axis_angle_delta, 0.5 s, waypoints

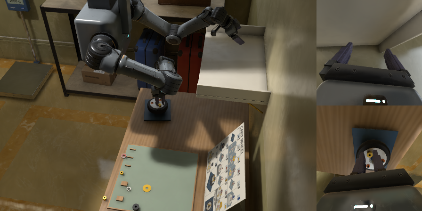R 257 30 94, 1 0 -100, -91 -41 -1, 25. L 662 243 462, 59 38 -71, -22 92 31, 94. Base. Camera 529 -1406 1459, -14 71 -69, 98 18 -2

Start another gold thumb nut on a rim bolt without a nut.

right position: -1.7 -7.2 1.9; rotation: -0.02 0.03 1.00 6.2
left position: 0.0 0.0 0.0
base: 0.0 0.0 0.0
